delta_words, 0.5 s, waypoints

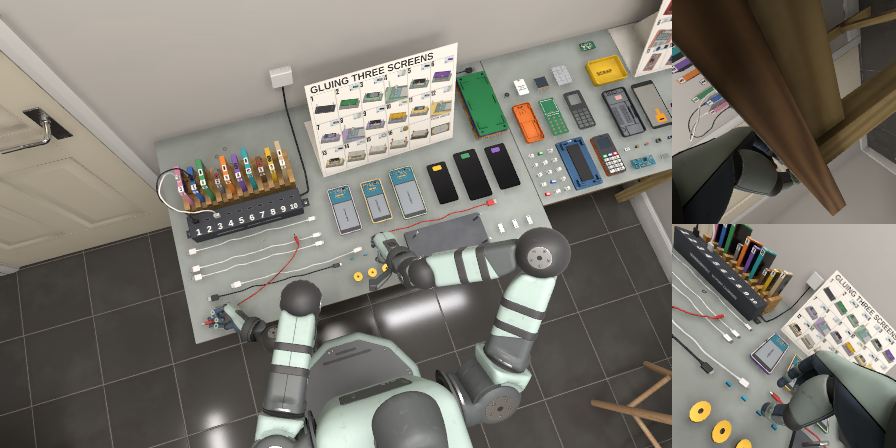R 130 1140 236, -13 99 -4, -28 0 96, 15, tips 13 20 105, 13 58 105, 5 37 62, -8 34 55. L -308 1243 61, -90 35 -27, 28 0 -96, 0, tips 13 -30 105, 14 -49 106, 5 -36 62, -8 -33 55. Base. Camera 1253, 2 96 26, 100 -2 0

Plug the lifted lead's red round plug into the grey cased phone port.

R open 1t500500500i500500500m500500500r500500500 L right 0t503476488i505524487m500500496r500499497 B500500500
